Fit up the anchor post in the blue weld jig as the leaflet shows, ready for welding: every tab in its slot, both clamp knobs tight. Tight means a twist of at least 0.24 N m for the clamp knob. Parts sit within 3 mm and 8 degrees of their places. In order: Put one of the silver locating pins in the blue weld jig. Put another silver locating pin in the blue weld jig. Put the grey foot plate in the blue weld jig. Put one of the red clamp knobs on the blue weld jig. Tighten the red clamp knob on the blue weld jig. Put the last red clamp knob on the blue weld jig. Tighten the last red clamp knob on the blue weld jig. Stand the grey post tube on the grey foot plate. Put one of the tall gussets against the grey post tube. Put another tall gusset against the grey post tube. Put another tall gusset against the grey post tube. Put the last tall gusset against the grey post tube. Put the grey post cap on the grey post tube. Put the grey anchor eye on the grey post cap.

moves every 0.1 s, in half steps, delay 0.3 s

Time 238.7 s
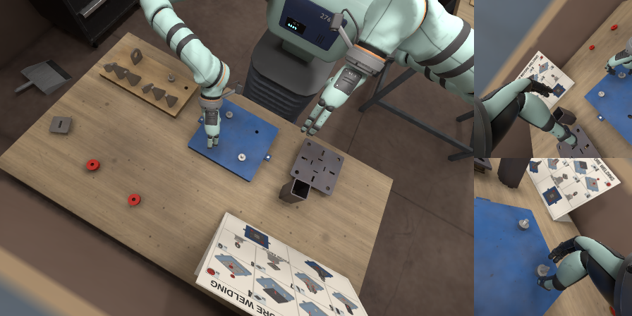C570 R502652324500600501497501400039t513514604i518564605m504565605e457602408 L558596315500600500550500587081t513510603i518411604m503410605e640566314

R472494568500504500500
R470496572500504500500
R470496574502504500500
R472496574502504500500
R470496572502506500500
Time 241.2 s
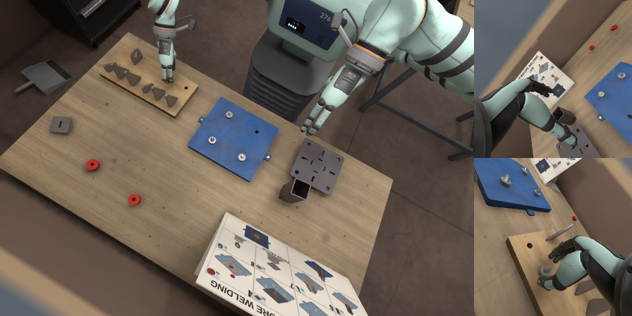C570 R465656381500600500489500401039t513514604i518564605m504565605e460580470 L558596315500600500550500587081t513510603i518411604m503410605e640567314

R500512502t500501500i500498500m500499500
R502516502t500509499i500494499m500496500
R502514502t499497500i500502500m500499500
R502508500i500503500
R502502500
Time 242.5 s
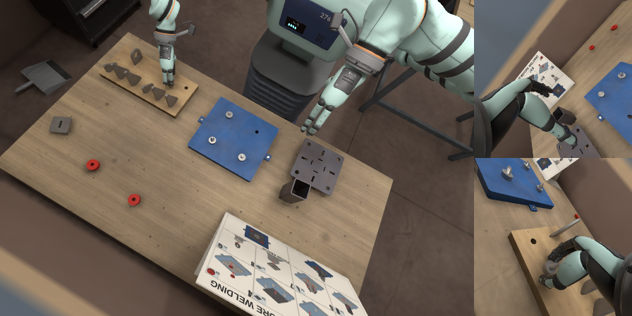C570 R465661381500600500489500401030t512518604i518561605m504561605e458582468 L557596315500600500550500587081t513510603i518411604m503410605e640567314

Rt502522493i499485496m500492498
R502496502
Ri500487496m500492498
Rt502519493i500486495m500491497
hold
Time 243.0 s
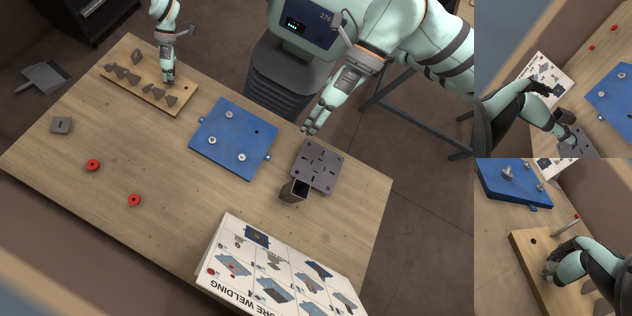C570 R465661381500600500489500401016t513527603i517555604m503557605e459582468 L557596315500600500550500587081t513510603i518411604m503410605e640567314

Rt502520492
hold
hold
hold
hold
hold
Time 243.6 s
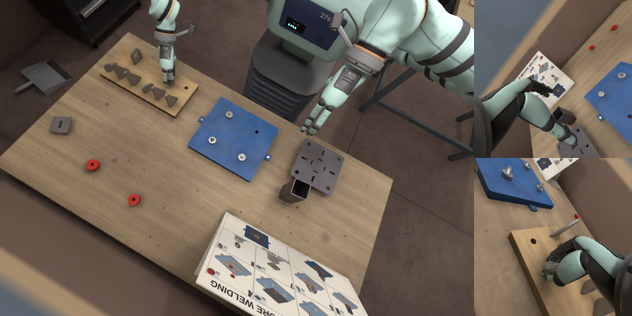C570 R465661381500600500489500401016t513527603i518554604m503556605e459582468 L557596315500600500550500587081t513510603i518411604m503410605e640567314

hold
R502486502
R502474504
R504458502
R506444500
R510442496
R520450490500498500500
R536466480500496500500
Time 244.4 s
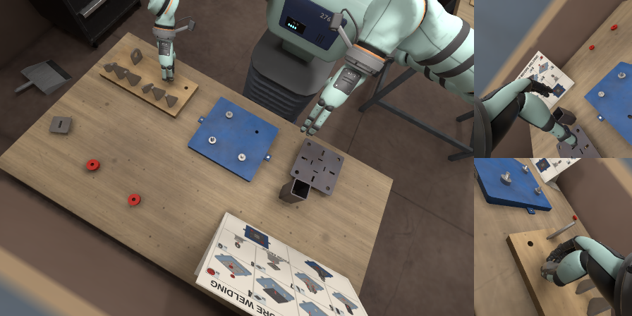C570 R465655381500600500489500401016t514527603i518554604m503556605e461578471 L557596315500600500550500587081t513510603i518411604m503410605e640567314

R550482470500494500500
R556490466500492500500
R560494466500492498500
R564496464500492498500
R566496464498490500500e474536438
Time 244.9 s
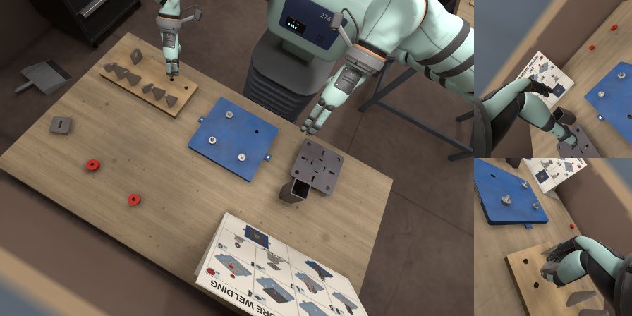C570 R474646376500600501492501400016t514527603i518554604m503556605e458581466 L557596315500600500550500587081t513510603i518411604m503410605e639567314

R564496464498490500500e480530430
R564496464500492500500
R564496464500492500500
R562496462498492500500
R562498464498492500500t500520493i499487496m501491497
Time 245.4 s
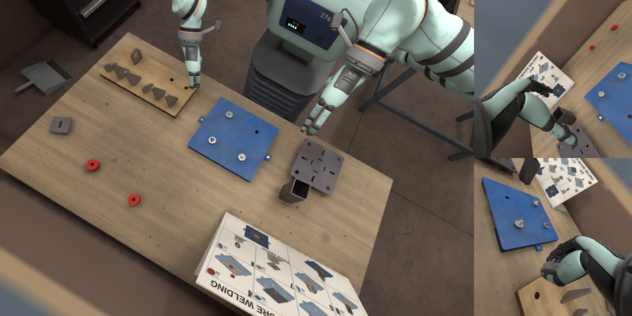C570 R491645365500600501501501400016t514527603i518554604m503556605e452590449 L557596315500600500550500587081t513510603i518411604m503410605e639567314

R562498466500492500500
R562496464500492500500
R562494464498492500500
R562496464498492500500
R562498466500492500500
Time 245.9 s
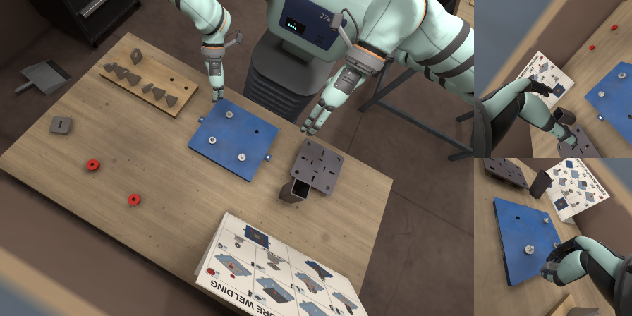C570 R508645355500600501508501400016t512527604i518553605m503556605e452597426 L558596315500600500549500587081t513510603i518411604m503410605e640567314

R562496466500492500500t503521492i499488496
R562494464498492500500
R562496462498492498500
R562498464500492498500
R556502470500492500500
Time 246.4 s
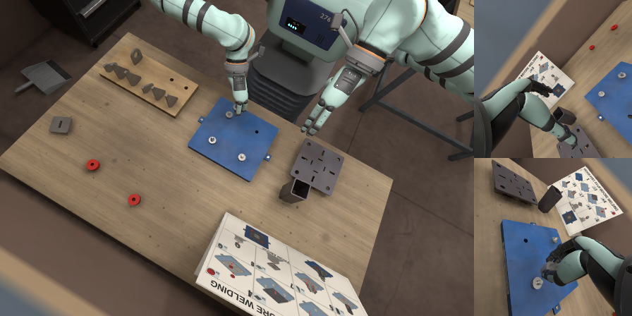C570 R525645344500600501516501401016t512527604i518553605m503556605e459600405 L558596315500600500549500587081t513510603i518411604m503410605e640567314

R548510476498492500500
R532526484
R516536492
R506534500
R500524504
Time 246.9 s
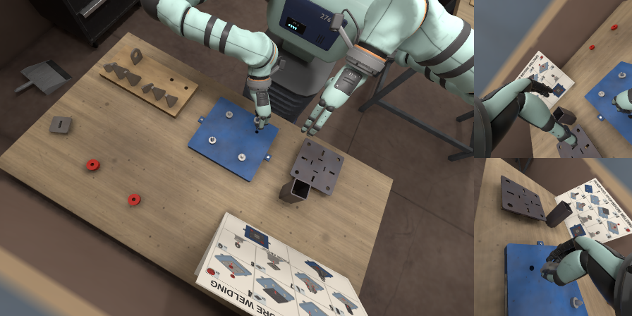C570 R540648335500600501523501403016t513527604i518553605m503556605e468603391 L558596315500600500550500587081t513510603i518411604m503410605e640567314

R500512504
hold
hold
hold
hold
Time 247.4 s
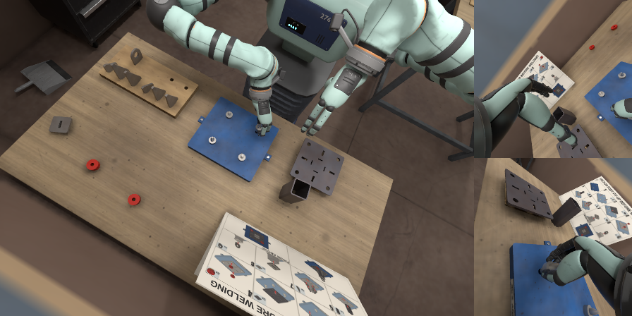C570 R541655335500600500523500403016t513527604i518553605m503556605e469607390 L558596315500600500550500587081t513510603i518411604m503410605e640567314

hold
R498496502
hold
hold
R500498502
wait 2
R500498502
R500500500
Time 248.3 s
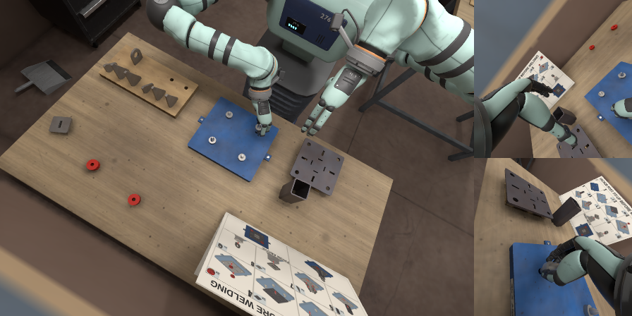C570 R541655335500600500523500403016t513527604i518553605m503556605e468607391 L558596315500600500550500587081t513510603i518411604m503410605e640567314

R500502500
R502502502
R502502502
R502502502
R500502502
R500502502t504521491
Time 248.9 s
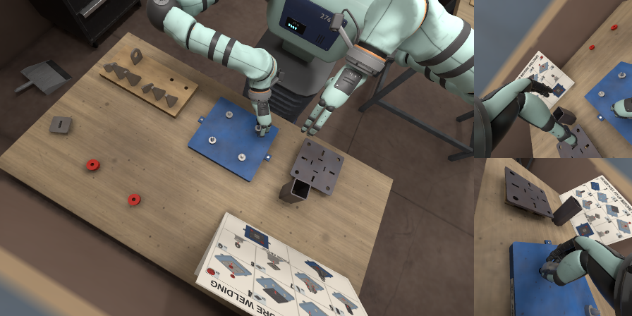C570 R541656334500600500523500403016t513527604i518553605m503556605e469608391 L558596315500600500550500587081t513510603i518411604m503410605e640567314

R500502502e500512502
R500502502
R500504502
R500504502
R502506502t501520492i498487495m501491496
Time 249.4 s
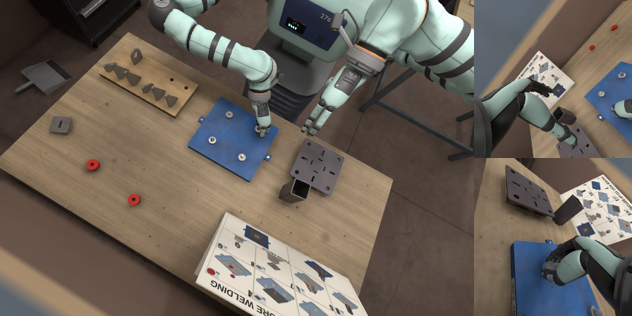C570 R541658334500600500523500403015t514527604i518554605m503556605e469609391 L558596315500600500550500587081t513510603i518411604m503410605e640567314

R502506502
R500504502
R500504502
R500504504
R500502504
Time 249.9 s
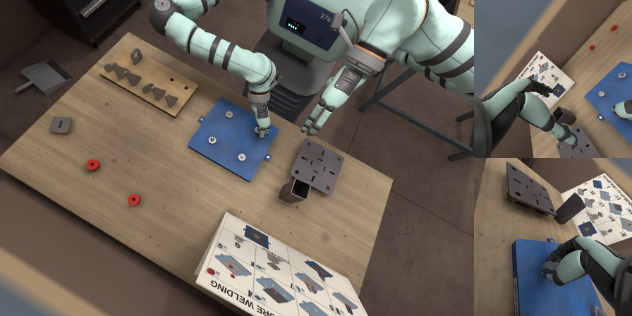C570 R541660334500600500523500403015t515527604i517554605m504556605e469611391 L558596315500600500550500587081t513510603i518411604m503410605e640567314

R500500502t500520492
R500500502
hold
hold
R500500502t499510497i500493498m500496499
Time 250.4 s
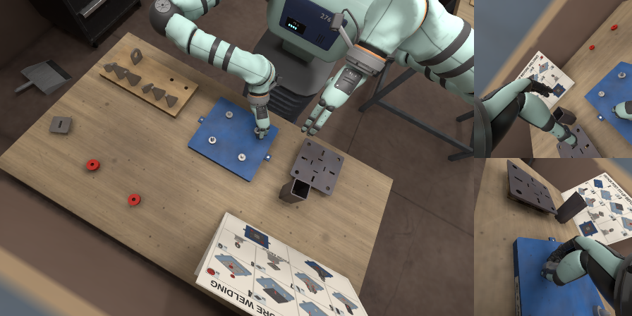C570 R541661334500600500523500403016t515527604i517554605m504555605e469612391 L558596315500600500550500587081t513510603i518411604m503410605e640567314

Rt500501500i500500501m500499500
Rt500499500i500501500m500501500
Rt500499500i500502500m500502500
Rt500499500i500502500m500502500
Rt500498500i500503500m500503500
Rt499491500i500509500m500507500
Rt498489500i500511500
Rt498488500i501511500
Rt498491500i501508500m500503500
hold
Rt499499500i501501500m500500501
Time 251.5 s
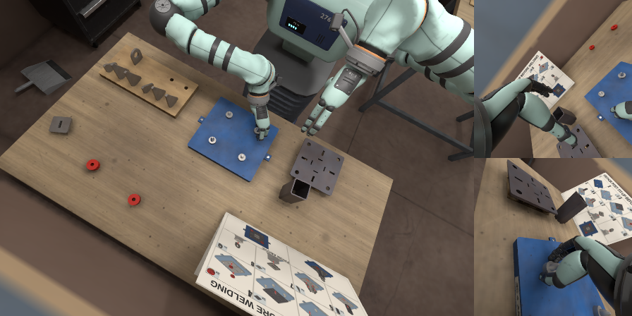C570 R541661334500600500523500403034t514517604i517563605m503563605e469612391 L558596315500600500550500587081t513510603i518411604m503410605e640567314

R500498502t500506500i500497500m500499500
Rt501516498i500491499m500496499
R500496502t502524495i499485498m500493498
Rt502523494i499485498m500492499
Rt500490502i500503501m500503501
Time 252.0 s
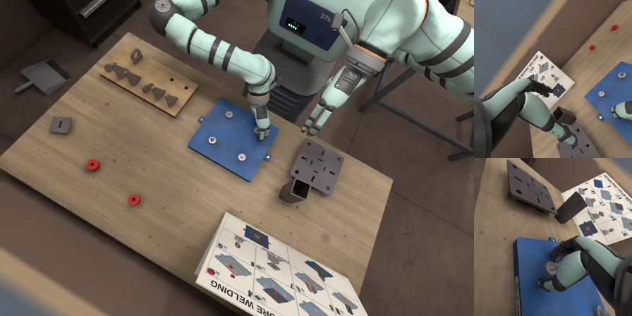C570 R541661334500600500523500403035t513517604i518565605m503563605e469612391 L558596315500600500550500587081t513510603i518411604m503410605e640567314

Rt499484503i500508502m500505502
Rt499483502i501509501m500506501
Rt499493501i500503501m500502501
Rt499500500
R500494504t500498500i500503500m500504500 L506498502t500495501i500505501m500505500
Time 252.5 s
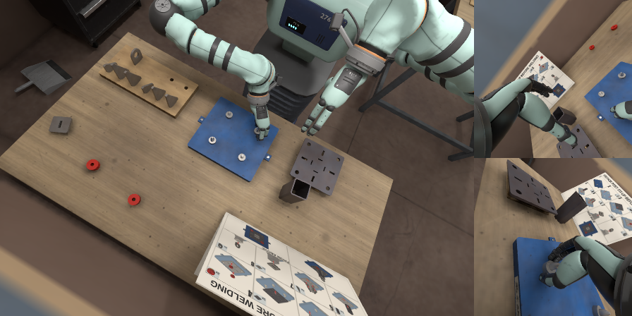C570 R541661334500600500523500403037t513514605i518564605m503564605e469611391 L558596315500600500550500587081t513510603i518411604m503410605e640567314

R500488504t500492499i500511499m500511499 L514500496
R500476502t500486500i500515500m500515500 L526504490500500502500i500505501m500505500
R502464502t500487500i500512500m500512500 L540508486502498504500t500495500i500504500m500505500
R502456500m500507500 L550512482t500494501i500503501m500501500
R504456500 L556512480502498502500t500482501i500511501m500505500
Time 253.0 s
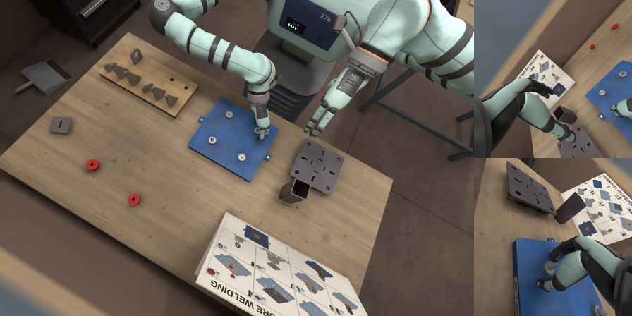C570 R540659334500600500523500403055t512506604i518574606m503574605e469610391 L561597314499600500550500587077t513506604i518416605m503415605e643568314

R508462498500502500500 L558512480502498504500t500496501i500502500m500502500
R512470494500506498500 L558514478502498504500t500488500i500508500m500506500
R518478490500512496500 L558514478502498502500t500508499i500495499m500499500
R522486488500516494500 L556512478502498502500t500508499m500499500
R524492486500516494500 L558512476502498504500
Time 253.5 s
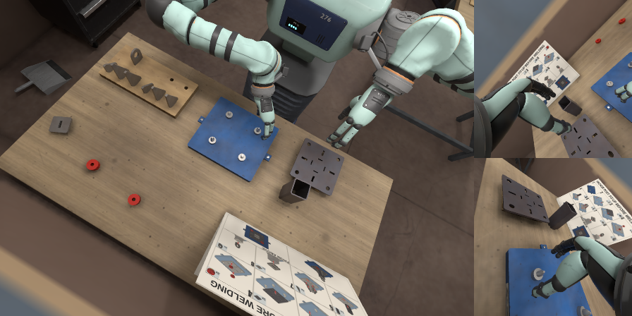C570 R542649333501600500521500402070t512497604i518580606m503580605e470603389 L576601308495600502548500588059t513494606i518424606m504420605e662574319

R526494482498516494500e528510474 L558514478
R528494482498518494500e528510474 L558512478502498502500
R526494484498518494500e530500476 L556510478502498504500
R526494484498516494500e528486478 L554512478502498504500
R526496484500516494500e530478476 L552514480502498504500
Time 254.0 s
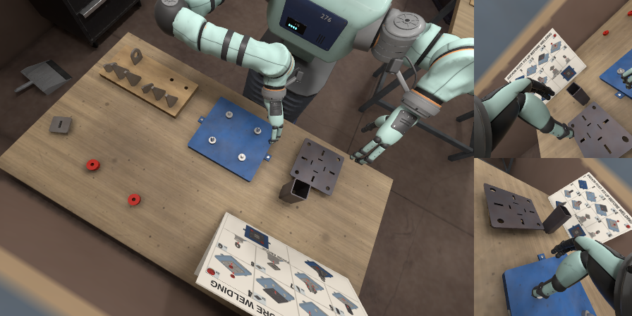C570 R549647328506600500505499400070t512497604i518580606m503580605e477603382 L592606301492600504546500589069t513502605i518420605m504420605e679576331

R526496484500518494500e530476476 L548518482
R526494484498518494500e534474478 L544524482502498502500
R526492484498516494500e534472480 L538530484502498504500
R526492486498516494500e536474480 L530534490502498506500
R528494486498518494500e538476480 L522540496502498506500
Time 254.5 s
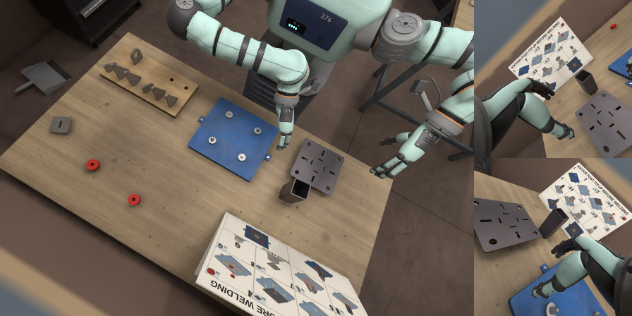C570 R557646323512599498488499401070t512497605i518580606m503580605e485597376 L606612294489599506545500589070t513502605i518420605m504420605e689574345

R528492484498518494500e540476482 L516546498504498506500
R526494484500516494500e540478484 L510554500504498506500
R522498486500516494500e536486486 L506558502502498506500
R518502490498518494500e530496488 L502558502502498506500
R514506494496518492500e522494492 L498558502504498508500
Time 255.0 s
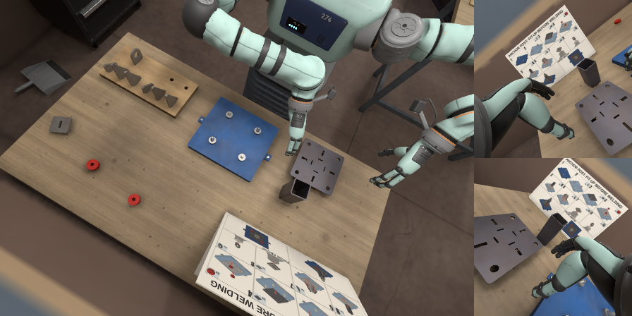C570 R565645318517598495472500404070t512497605i518580606m503580605e496590371 L612625292483598509544500590070t513502605i518420605m504420605e691573350

R510512496496516492500e520490494 L498560504504498508500
R504518500496514492500e514494496 L500560506502498506500
R502520502496514492500e512500496 L502556506502496506500
R500520504496514492500e510504496 L502552504502496506500
R498518504496512494500e508508496 L500542502502498504500
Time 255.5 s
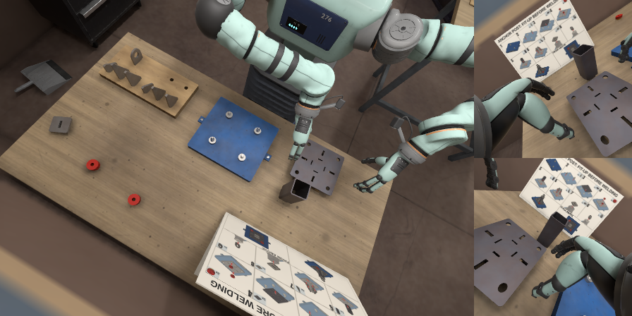C570 R569649315522597489457500410070t512497605i518580606m503580605e502587369 L612642292476596512542500591070t513502605i518420605m504420605e691575347

R498512502496508496500e506502498 L498530502
R498506502498504496500e506500498 L498516502500500502500
L500504502
hold
hold
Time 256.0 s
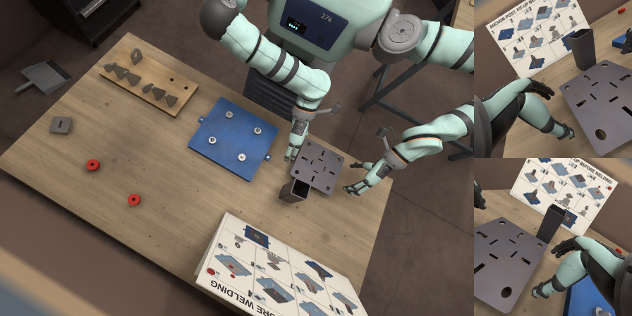C570 R569653315527595484449500414070t512497605i518580606m503580605e504587368 L612653292472595513541500591070t513502605i518420605m504420605e689578344

hold
hold
hold
L498494506
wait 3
R500502502 L498500502
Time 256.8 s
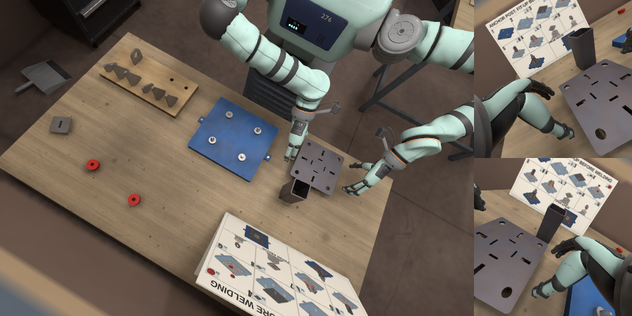C570 R569653315527595484449500414070t512497605i518580606m503580605e504587368 L612653293472595513541500591070t513502605i518420605m504420605e689578344

R500506502 L498504504
R502508502 L498510504
R504512502e512500496 L496512502
R504516500e516498496 L496514502
R502518500e514504496 L494518504
R502514500 L494518506
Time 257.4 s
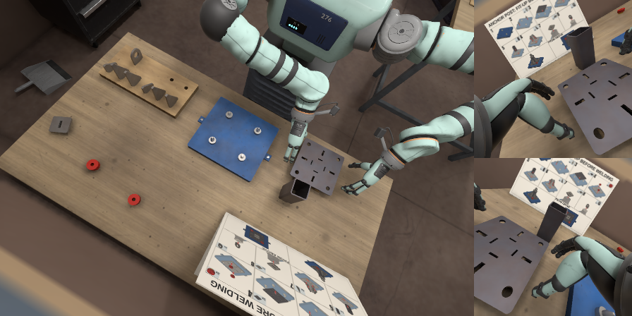C570 R569656315527595484449500414070t512497605i518580606m503580605e505588367 L611655293472595513541500591070t513502605i518420605m504420605e689579342

R502512500 L494516506
R504508500 L494510506
R504504502 L496504504
R502500502 L496500504
hold
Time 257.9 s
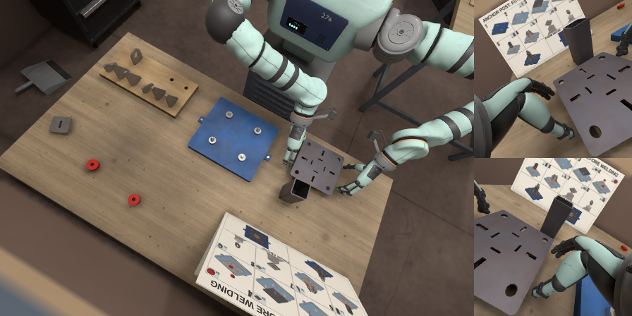C570 R570661314527595484449500414070t512497605i518580606m503580605e507590367 L610661293472595513541500591070t513502605i518420605m504420605e688581339

hold
L500496502
hold
hold
R500498502
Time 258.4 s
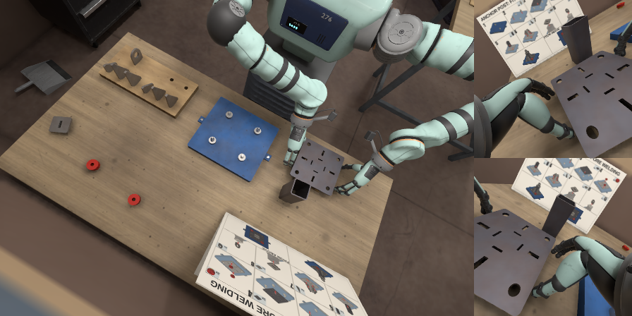C570 R571661314527595484449500414070t512497605i518580606m503580605e508590366 L610661293472595513541500591070t513502605i518420605m504420605e688581339

R502498500 L496496506
R506498500 L492496506
R508496498 L490496506
R508496498 L490496508
R508496500500500500500t502501500 L490498508500500502500
R508496500 L492498508
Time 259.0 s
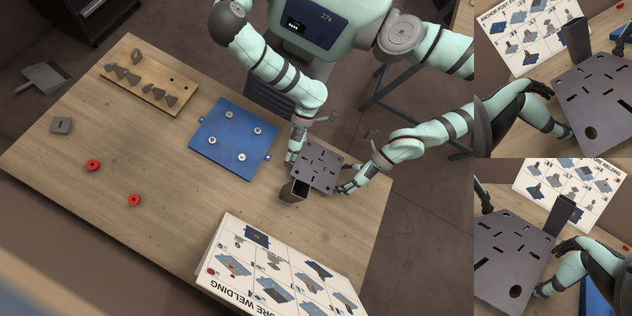C570 R572661313527595484449500414070t512498604i517580606m503580605e509590366 L609661294472595513541500591070t512502605i518420605m504420605e687582338

Rt505501500 Lt504500500
R506496500i503500500 L492498506t505500500
Rt507500501 Lt506500500i503500500
R506496498t508500501 L492498508t507500500
R508496498t509500501i504500500 Lt508500500i504500500
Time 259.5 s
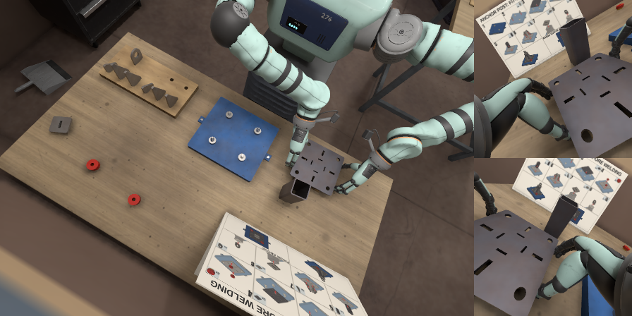C570 R573661313526595485448501414070t509498604i515581605m503580605e510590366 L608661294472595513540500592070t509502604i515419605m504420605e687582338

hold
Rt511500501 Lt510500501
Rt512500500i505500500 Li505501501
Rt513501500 Lt511500501
Ri506500500 Lt512500501i506501501
Rt514501501
R508492500t515500501i506499501 L490494508t513500500i506501500
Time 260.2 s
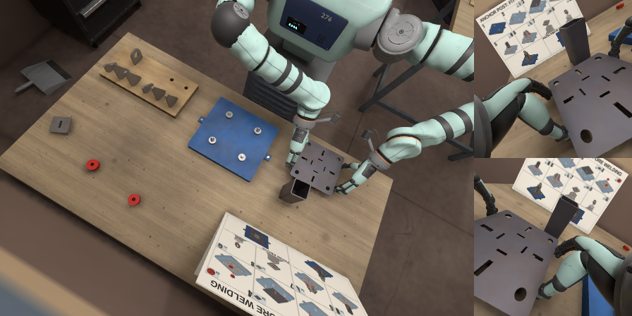C570 R573662313526595485448501414070t509498604i515581605m503580605e510590366 L608661294472595512540500592070t509502604i516419605m504420605e687582338

R508490500i507499501 L490492508i506501500
R508488498t516501500 L490490508t506497501i503502501m500501500
R508484500i507499501 L490486510t504491501i502506501m500503500
R508482502t516500500i508499501 L490482512t504491501
R506480502 L490482510t506494501i503506501
R506480500t514500499 L490482510t507497501i504505501m501500500
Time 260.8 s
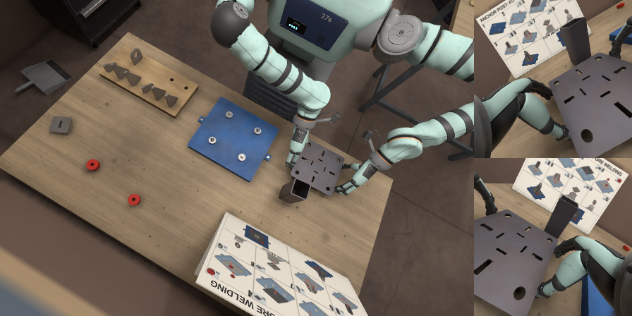C570 R573661312526595485448501414070t511499605i516581605m503580605e510590366 L608661294472595513540500592069t508500604i515419605m504420605e687581339

R508482500 L490482510t507500501i504504501m500499500
R508482500t503504500i501498500m500498500 L490484508t508501501
R506484500t500511501i499494500m500496500 L490484508i505503501
R506488500t500511501i499494500 Lt508501501
Rt502506501i501495500m500499500 Lm501499500
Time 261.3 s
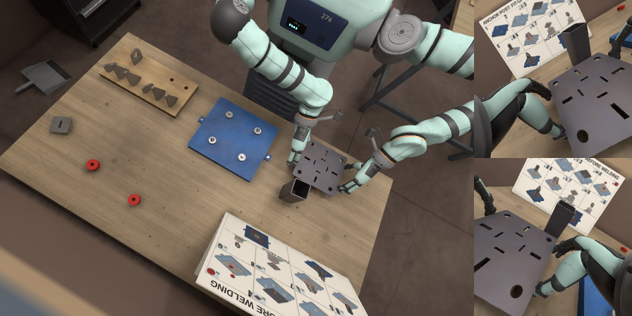C570 R573658312526595485448500414070t514498604i519580606m503580605e510587366 L608658294472595512540500592066t504498604i513418605m503421605e688580340

R506492502t504501501i503498501m500501500 Lt507499501i504503501
Rt504499501i503499501m500502500 Lt507496501i504505501m500501500
Rt505497500i503500500m500502500 Lt507494501i504506501
Rt505497500i503501500 L492496508t503493500m500502500
R508494500t505497500 L492496508t502496500i504505501
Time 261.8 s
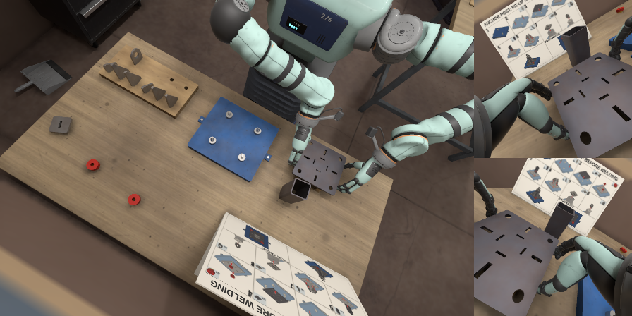C570 R573657312526595485448501415062t508504605i514578606m503578605e510587366 L608656294472595513540500592067t510499605i513419605m503421605e688580340

Rt505497500m500501500 L492496508t502498500i504504501m500499500
R508492500498498500500 Lt502500500i504503500
R508492500t505497500 L492496508t502501500i505502500
Lt502502500m501499500
Rt505497500i505501500 L492496508i505502501m501499500
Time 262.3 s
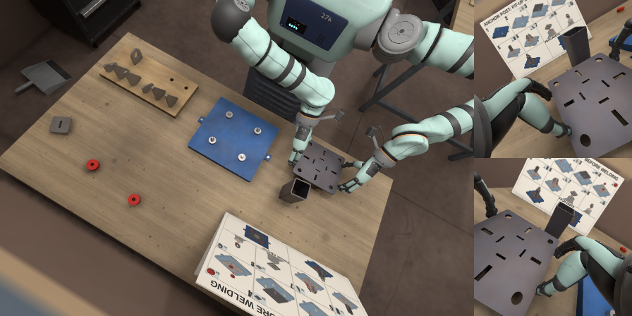C570 R573657312526595485448501415064t508503605i513579605m503579605e510587366 L607656294472595513539499592064t511497605i513420605m503422605e688580340

Lt500502500i505502501
Li505502501
hold
Lt500501500
R506494500500498498500 L492498508502504500500
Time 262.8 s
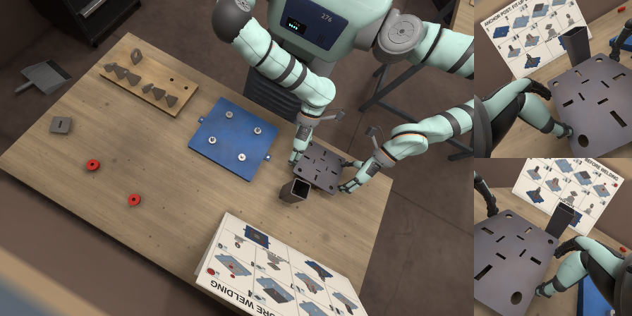C570 R573657312526595485448501415066t508501604i513578605m503580605e510587366 L607656294472595512539500592068t513500605i512418604m503420605e688580340

R506496498502498498500 L492498508504504498500t500502500i505502501m501499500
R500496502500500500500 L500496504500500500500
L500496504i506503501
Li506504501
R502494502 Li507504501
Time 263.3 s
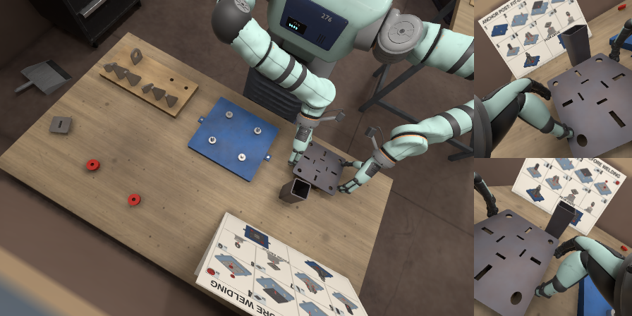C570 R573657312527595486447503415066t509500604i514578605m503580605e510587366 L608657294472595513538498593071t512502605i513417604m503419605e688580340

hold
Li506505501
R502496500500498498500 L494496506502502500500i506505501
R502498500502498496500 L494498506504502498500i506505502
R502498500506498496500 L492500506506504496500i507505502
R504498498506498496500 L490500506508504496500i507506501
R504498498506498496500 L490500506508504496500
